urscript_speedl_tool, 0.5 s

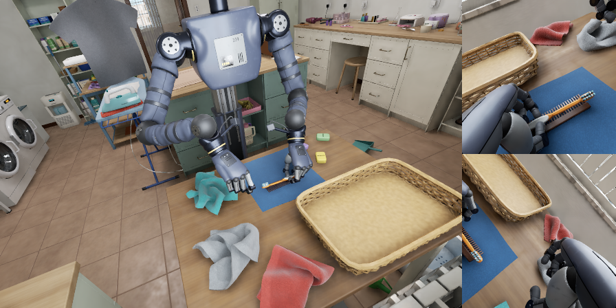R -47 491 478, 0 100 0, 65 0 -76, 25, tips 17 19 107, 16 74 107, 6 44 74, -10 40 66, -21 39 60. L 124 577 577, -32 94 -10, -29 0 96, 0, tips 18 -35 107, 19 -55 108, 6 -45 63, -10 -43 56, -22 -42 51. Base. Camera 584, -9 59 80, 99 15 0

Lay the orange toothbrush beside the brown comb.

speedl(in_tool([0.000, 0.000, 0.000, 0.00, 0.00, 0.00]), a=5) # right
rq_move(188) # right
set_thumb([0.000, 0.000, 0.000]) # right
set_index([0.000, 0.000, 0.000]) # right
set_middle([0.000, 0.000, 0.000]) # right
set_ring([0.000, 0.000, 0.000]) # right
set_little([0.000, 0.000, 0.000]) # right
speedl(in_tool([0.000, 0.000, 0.004, 0.00, 0.00, 0.00]), a=5) # left
rq_move(255) # left
set_thumb([-0.002, 0.000, 0.000]) # left
set_index([0.000, 0.000, 0.000]) # left
set_middle([0.000, 0.000, 0.000]) # left
set_ring([0.000, 0.000, 0.000]) # left
set_little([0.000, 0.000, 0.000]) # left
set_base([0.000, 0.000, 0.000])
